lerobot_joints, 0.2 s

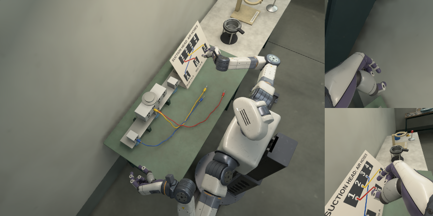R joints 14 72 -8 134 21 -100 139, 499 -440 326, 77 0 -64, 0 -100 0, 16, tips 15 25 124, 15 69 125, 6 44 74, -10 40 66, -21 39 60. L joints -37 71 100 142 70 -90 121, 362 435 568, 89 -30 -33, -31 -95 3, 15, tips 15 -25 124, 15 -68 125, 6 -44 74, -10 -40 66, -21 -39 60. Torso joints 749. Base. Camera 111 492 1549, 30 -33 -90, -83 -56 -7
{"right_j1.pos": 14.0, "right_j2.pos": 71.5, "right_j3.pos": -7.7, "right_j4.pos": 134.5, "right_j5.pos": 21.3, "right_j6.pos": -99.6, "right_j7.pos": 139.0, "right_grip.pos": 17, "right_thumb_x.pos": 14.9, "right_thumb_y.pos": 25.0, "right_thumb_z.pos": 124.5, "right_index_x.pos": 15.3, "right_index_y.pos": 69.0, "right_index_z.pos": 125.4, "right_middle_x.pos": 6.1, "right_middle_y.pos": 43.6, "right_middle_z.pos": 73.8, "right_ring_x.pos": -10.1, "right_ring_y.pos": 40.4, "right_ring_z.pos": 66.1, "right_little_x.pos": -21.5, "right_little_y.pos": 39.5, "right_little_z.pos": 59.8, "left_j1.pos": -37.3, "left_j2.pos": 71.3, "left_j3.pos": 99.5, "left_j4.pos": 141.8, "left_j5.pos": 70.5, "left_j6.pos": -90.2, "left_j7.pos": 120.6, "left_grip.pos": 16, "left_thumb_x.pos": 15.1, "left_thumb_y.pos": -25.4, "left_thumb_z.pos": 124.4, "left_index_x.pos": 15.2, "left_index_y.pos": -67.7, "left_index_z.pos": 125.3, "left_middle_x.pos": 6.3, "left_middle_y.pos": -43.7, "left_middle_z.pos": 74.1, "left_ring_x.pos": -10.0, "left_ring_y.pos": -40.3, "left_ring_z.pos": 66.2, "left_little_x.pos": -21.3, "left_little_y.pos": -39.0, "left_little_z.pos": 59.7, "t1.pos": 749.0, "forward.pos": 0.0, "left.pos": 0.0, "turn_left.pos": 0.0}

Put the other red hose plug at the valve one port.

{"right_j1.pos": 14.0, "right_j2.pos": 71.5, "right_j3.pos": -7.7, "right_j4.pos": 134.7, "right_j5.pos": 21.2, "right_j6.pos": -99.7, "right_j7.pos": 139.1, "right_grip.pos": 17, "right_thumb_x.pos": 14.9, "right_thumb_y.pos": 24.8, "right_thumb_z.pos": 124.0, "right_index_x.pos": 15.2, "right_index_y.pos": 68.4, "right_index_z.pos": 125.3, "right_middle_x.pos": 6.0, "right_middle_y.pos": 43.8, "right_middle_z.pos": 74.1, "right_ring_x.pos": -10.2, "right_ring_y.pos": 40.4, "right_ring_z.pos": 66.1, "right_little_x.pos": -21.3, "right_little_y.pos": 39.5, "right_little_z.pos": 59.9, "left_j1.pos": -37.2, "left_j2.pos": 71.1, "left_j3.pos": 99.6, "left_j4.pos": 141.7, "left_j5.pos": 70.5, "left_j6.pos": -90.1, "left_j7.pos": 120.4, "left_grip.pos": 16, "left_thumb_x.pos": 14.6, "left_thumb_y.pos": -25.4, "left_thumb_z.pos": 124.0, "left_index_x.pos": 14.9, "left_index_y.pos": -68.1, "left_index_z.pos": 125.3, "left_middle_x.pos": 6.2, "left_middle_y.pos": -43.6, "left_middle_z.pos": 74.2, "left_ring_x.pos": -10.0, "left_ring_y.pos": -40.4, "left_ring_z.pos": 65.8, "left_little_x.pos": -20.7, "left_little_y.pos": -38.9, "left_little_z.pos": 59.3, "t1.pos": 749.0, "forward.pos": -0.7, "left.pos": -65.3, "turn_left.pos": 3.9}
